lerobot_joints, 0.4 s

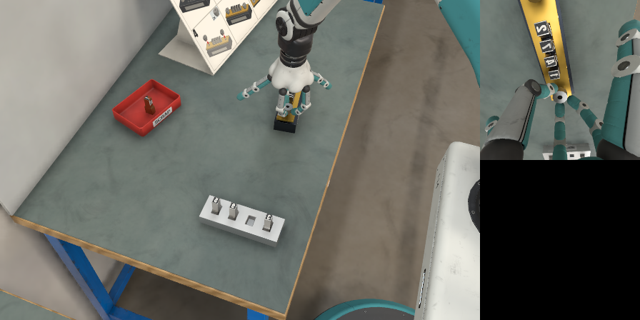R joints 41 55 93 0 32 -161, 484 -370 924, 0 0 -100, -51 86 0, 25, tips 0 -20 147, 112 -36 130, 12 17 147, -13 17 147, -113 -37 129. Torso joints 863. Base. Camera 305 443 1783, 21 -57 -80, -94 -35 0
{"j1.pos": 41.0, "j2.pos": 55.3, "j3.pos": 92.5, "j4.pos": -0.4, "j5.pos": 31.9, "j6.pos": -161.0, "grip.pos": 16, "thumb_x.pos": 0.0, "thumb_y.pos": -19.7, "thumb_z.pos": 147.2, "index_x.pos": 112.2, "index_y.pos": -36.2, "index_z.pos": 129.6, "middle_x.pos": 12.3, "middle_y.pos": 17.1, "middle_z.pos": 146.5, "ring_x.pos": -12.6, "ring_y.pos": 16.9, "ring_z.pos": 147.0, "little_x.pos": -113.0, "little_y.pos": -37.0, "little_z.pos": 128.9, "t1.pos": 862.8, "forward.pos": 0.0, "left.pos": 0.0, "turn_left.pos": 0.0}

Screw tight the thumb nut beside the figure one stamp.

{"j1.pos": 41.0, "j2.pos": 55.3, "j3.pos": 92.6, "j4.pos": -0.4, "j5.pos": 31.8, "j6.pos": -161.0, "grip.pos": 4, "thumb_x.pos": 0.0, "thumb_y.pos": -7.4, "thumb_z.pos": 144.3, "index_x.pos": 112.2, "index_y.pos": -36.2, "index_z.pos": 129.5, "middle_x.pos": 10.3, "middle_y.pos": 13.0, "middle_z.pos": 147.1, "ring_x.pos": -10.4, "ring_y.pos": 13.5, "ring_z.pos": 147.7, "little_x.pos": -113.2, "little_y.pos": -37.1, "little_z.pos": 128.8, "t1.pos": 862.7, "forward.pos": 0.0, "left.pos": 0.0, "turn_left.pos": 0.0}
